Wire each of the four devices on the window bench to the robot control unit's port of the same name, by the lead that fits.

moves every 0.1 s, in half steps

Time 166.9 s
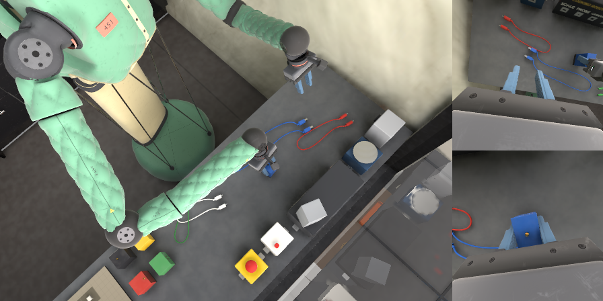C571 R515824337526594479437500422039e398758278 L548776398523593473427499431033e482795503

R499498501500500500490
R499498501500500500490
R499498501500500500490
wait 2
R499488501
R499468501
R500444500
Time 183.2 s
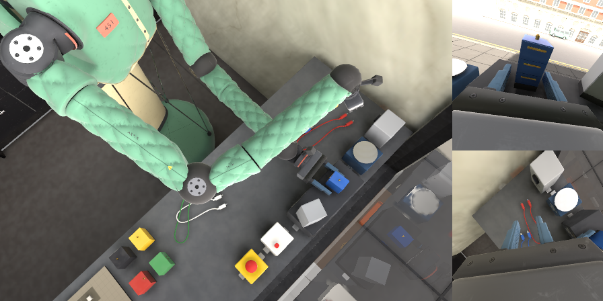C571 R583769380533594514534502406033e458728306 L571802316575504434434499425066e448805448

L485496516
L466494531
L447494554
L434492570503498503500e480526575
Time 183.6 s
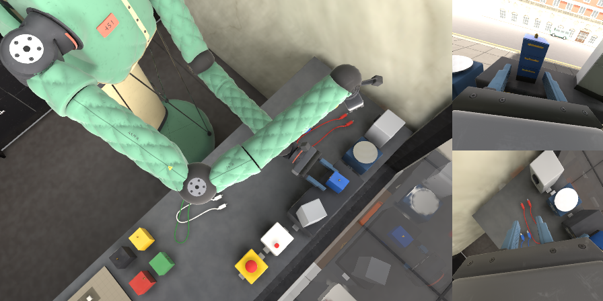C571 R583769380533594514534502406033e458728306 L565801321575504434434499425066e444808455

L440488587509494511500
L454484598513490518500
L466484604517488522500
L467486605522488527500
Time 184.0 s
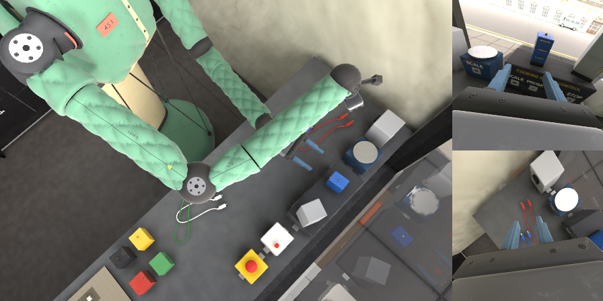C571 R583768380533594514534502406033e458728306 L555799340578518440439499421066e444812476

L471482606522490529500e532496576
R499498501 L473480608522490532500e535492567
R501516507500498500500 L476476605523492537500
R503540514500496500500 L476472608526494539500
